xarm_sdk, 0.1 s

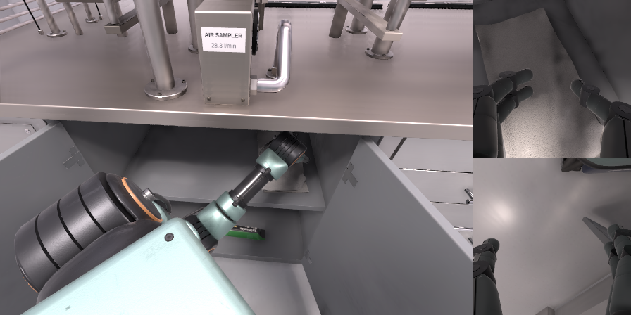R 328 -237 348, 0 0 -100, 0 100 0, 126, tips 0 -75 146, 12 74 147, -12 74 147. L 614 381 478, 62 34 -71, 41 -91 -7, 46, tips 0 32 146, 12 -31 146, -12 -31 147. Head 50 44. Camera 105 63 1021, 46 55 -70, 76 -64 0
right.set_servo_cartesian([327.8, -237.5, 348.3, -179.9, -0.1, -180.0])
right.set_gripper_position(850)
right.move_thumb(0.0, -74.9, 145.6)
right.move_index(11.5, 73.6, 146.7)
right.move_middle(-11.5, 73.6, 146.7)
left.set_servo_cartesian([614.1, 381.4, 478.2, -174.1, -44.7, 19.9])
left.set_gripper_position(307)
left.move_thumb(0.0, 31.7, 145.6)
left.move_index(11.5, -30.7, 146.5)
left.move_middle(-11.5, -31.1, 146.6)
head.move(49.9, 44.1)

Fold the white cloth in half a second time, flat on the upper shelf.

right.set_servo_cartesian([327.8, -237.2, 348.5, -180.0, -0.1, -180.0])
left.set_servo_cartesian([595.8, 340.6, 471.9, -171.2, -43.2, 15.4])
left.move_index(11.5, -31.1, 146.4)
left.move_middle(-11.5, -31.3, 146.6)
